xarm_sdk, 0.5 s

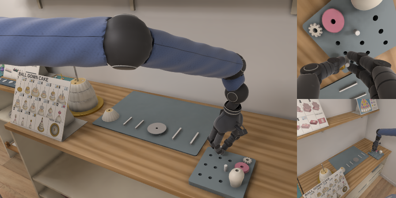R 676 -873 82, 4 16 -99, -80 59 6, 2, tips 0 -13 176, 15 10 177, -15 13 178. Base. Camera -150 -1113 788, 72 49 -49, 52 -85 -10
arm.set_servo_cartesian([675.9, -873.2, 81.6, 176.4, 9.0, -127.0])
arm.set_gripper_position(10)
arm.move_thumb(0.0, -13.0, 176.2)
arm.move_index(15.2, 9.7, 176.8)
arm.move_middle(-15.2, 12.8, 177.8)
base.move(0.0, 0.0, 0.0)

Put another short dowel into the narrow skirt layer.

arm.set_servo_cartesian([676.3, -870.9, 90.6, 176.3, 9.0, -127.0])
arm.set_gripper_position(0)
arm.move_thumb(0.0, -12.3, 176.2)
arm.move_index(15.2, 11.0, 177.0)
arm.move_middle(-15.2, 9.8, 176.8)
